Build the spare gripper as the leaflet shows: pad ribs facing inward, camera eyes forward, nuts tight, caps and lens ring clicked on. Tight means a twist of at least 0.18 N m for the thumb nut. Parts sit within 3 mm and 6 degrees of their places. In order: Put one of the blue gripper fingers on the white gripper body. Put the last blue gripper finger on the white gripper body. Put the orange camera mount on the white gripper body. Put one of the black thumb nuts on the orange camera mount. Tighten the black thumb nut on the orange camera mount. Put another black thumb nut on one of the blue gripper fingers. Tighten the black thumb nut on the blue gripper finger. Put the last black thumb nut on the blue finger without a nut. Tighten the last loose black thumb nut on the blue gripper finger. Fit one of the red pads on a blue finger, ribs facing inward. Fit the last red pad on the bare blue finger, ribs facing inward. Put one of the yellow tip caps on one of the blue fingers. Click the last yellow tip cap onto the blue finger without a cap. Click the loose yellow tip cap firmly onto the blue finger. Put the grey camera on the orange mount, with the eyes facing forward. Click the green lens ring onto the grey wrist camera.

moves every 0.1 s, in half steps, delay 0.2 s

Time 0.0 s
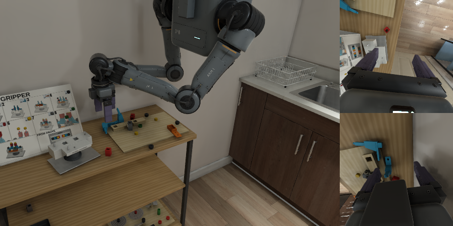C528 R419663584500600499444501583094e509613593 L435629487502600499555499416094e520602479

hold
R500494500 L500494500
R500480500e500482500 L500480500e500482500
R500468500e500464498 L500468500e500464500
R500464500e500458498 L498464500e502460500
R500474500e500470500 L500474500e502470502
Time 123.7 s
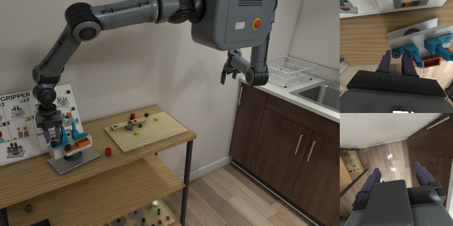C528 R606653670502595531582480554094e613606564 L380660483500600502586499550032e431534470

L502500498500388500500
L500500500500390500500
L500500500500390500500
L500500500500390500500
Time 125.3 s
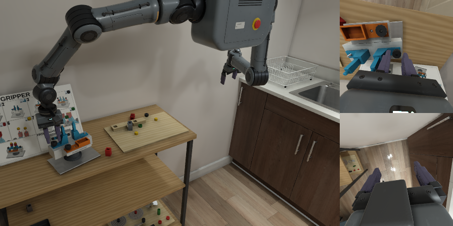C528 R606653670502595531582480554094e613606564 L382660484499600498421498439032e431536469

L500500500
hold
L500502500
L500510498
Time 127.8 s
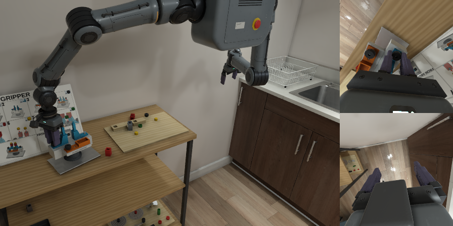C528 R606652670502595531582480554094e613606564 L382663483498600500417499556025e431537471

L502498500500598500500e494494504
L502498500500598500500
L500498502500598500500
L500498500500598498500
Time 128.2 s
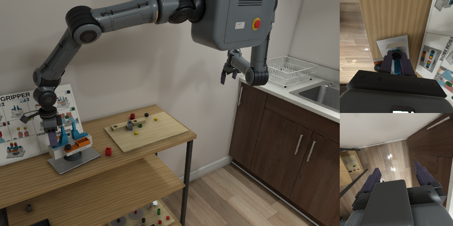C528 R606652670502595531582480554094e613606564 L381663482498600501487499599025e430536471

L502498500500598498500
L500498500500598500500
L500498502500598500500
L498498502502598500500
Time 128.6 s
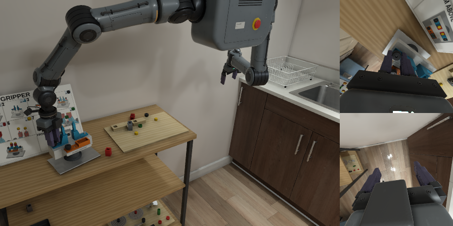C528 R606653670503595531582480554094e613606564 L381663482500600501550499586025e430536472

L498500502502600500500
L500500502500598500500
L500500500500582500500
L502500498500564500500
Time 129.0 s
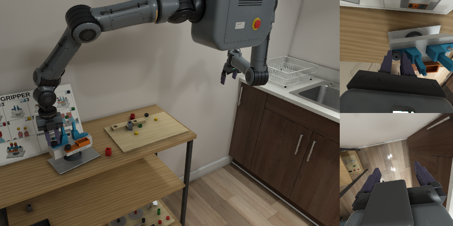C528 R606653670503595531582480554094e613606564 L380663483501600501596499529026e430536472

L502500500500536500500
hold
hold
L502500502500500500514
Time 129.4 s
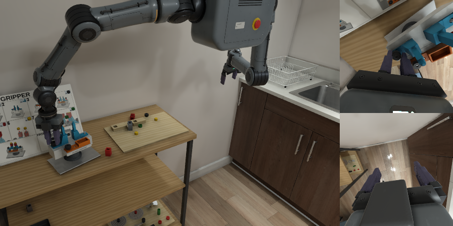C528 R606653670502595531582480554094e613606564 L380663483501600501600499500025e430536472

L502498502500500500507
L502496502
L500488502
L504474502502500498500
L502456500
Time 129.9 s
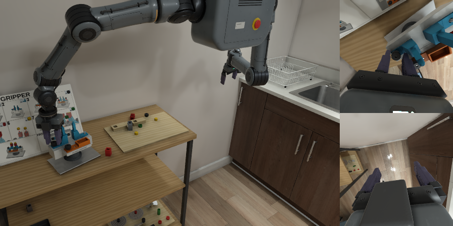C528 R606653670502595531582480554094e613606564 L380662483501600500600499499038e430535471

L498438498
L500428502
L502426504
L506430508500500500514
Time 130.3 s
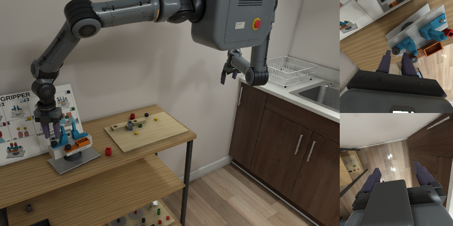C528 R606653670502595531582480554094e613606564 L380651484501600501600499499032e433528464

L517450523500498500500
L530474541
L542500558500496498500
L553518570
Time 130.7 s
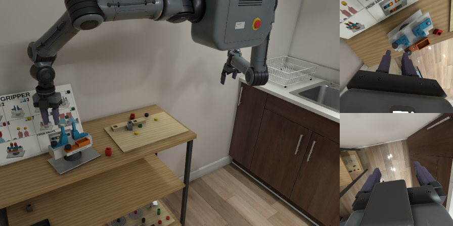C528 R606653670502595531582480554094e613606564 L383638487501600501600499500040e437523458

L561526576500496500500
L563526576500494500500
L563528578500494500500
L563530578500496500500
